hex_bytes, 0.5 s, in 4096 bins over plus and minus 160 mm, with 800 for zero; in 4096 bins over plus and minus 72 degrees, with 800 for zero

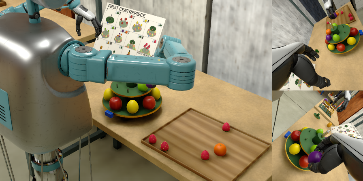R 43 837 1493, 0 100 0, -57 0 82, 36, tips 16 20 124, 21 71 125, 4 72 125. L -236 755 1811, 0 100 0, -98 0 20, 70, tips 15 -4 125, 21 -89 125, 4 -90 126. Base. Camera 1897, -1 51 86, 100 2 0

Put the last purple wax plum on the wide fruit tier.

A51B9382E7FC80569CC6C800800800800800800800800800800800800800800800446800800800800800800800800800800800800
